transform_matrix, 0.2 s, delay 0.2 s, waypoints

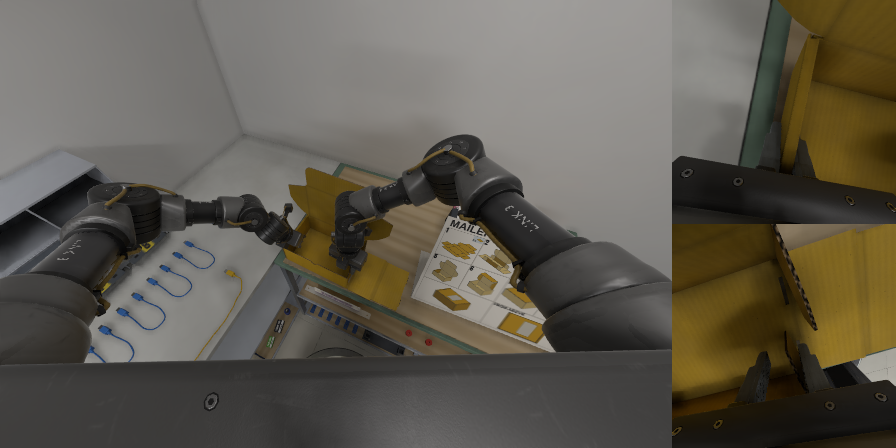R 442 -45 52, 0 -1 -100, -53 -85 1, 36. L 564 134 43, 38 -20 -90, -47 -88 0, 9. Base. Head -1 54. Camera 119 -1 755, 58 -1 -81, -2 -100 0
right matrix: 0.850 -0.527 0.002 0.442 -0.527 -0.850 -0.012 -0.045 0.008 0.009 -1.000 0.052; gripper: 0.036
left matrix: 0.798 -0.467 0.382 0.564 -0.423 -0.884 -0.200 0.134 0.431 -0.002 -0.903 0.043; gripper: 0.009
base: 0.000 0.000 0.000
head: -0.020 0.951

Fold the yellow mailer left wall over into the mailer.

right matrix: 0.912 -0.409 0.027 0.453 -0.410 -0.912 0.028 -0.029 0.013 -0.037 -0.999 0.051; gripper: 0.035
left matrix: 0.791 -0.468 0.394 0.565 -0.418 -0.884 -0.210 0.134 0.447 0.001 -0.895 0.034; gripper: 0.007
base: 0.000 0.000 -0.001
